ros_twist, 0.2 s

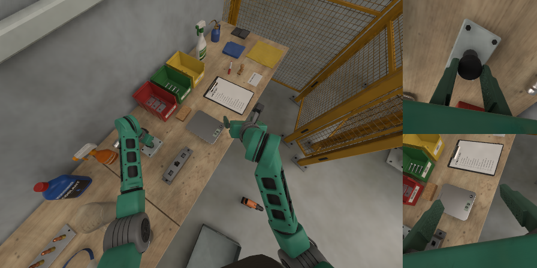R 457 -242 1223, 67 -22 -71, -31 -95 -1, 104. L 562 209 977, -1 0 -100, 63 78 -1, 37. Base. Camera 253 -16 1726, 35 -11 -93, -29 -96 0

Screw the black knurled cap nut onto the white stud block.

right_twist: {linear: {x: 0.000, y: 0.000, z: 0.000}, angular: {x: 0.00, y: 0.00, z: 0.00}}
right_gripper: {position: 0.104}
left_twist: {linear: {x: 0.006, y: 0.000, z: -0.027}, angular: {x: 0.00, y: 0.00, z: 0.00}}
left_gripper: {position: 0.000}
cmd_vel: {linear: {x: 0.000, y: 0.000}, angular: {z: 0.00}}
